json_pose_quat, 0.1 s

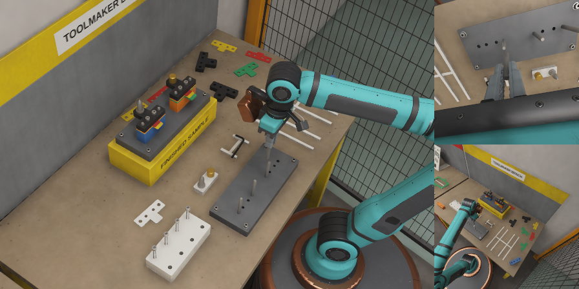R 342 62 187, 0 1 -100, 15 99 1, 9. Camera 147 1043 1292, 22 -62 -76, -91 -41 7
{"arm": {"position": [0.342, 0.062, 0.187], "rotation": [0.001, -0.074, -0.997, -0.007], "gripper": 0.009}}

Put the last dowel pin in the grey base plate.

{"arm": {"position": [0.328, 0.007, 0.184], "rotation": [0.000, -0.074, -0.997, 0.001], "gripper": 0.000}}
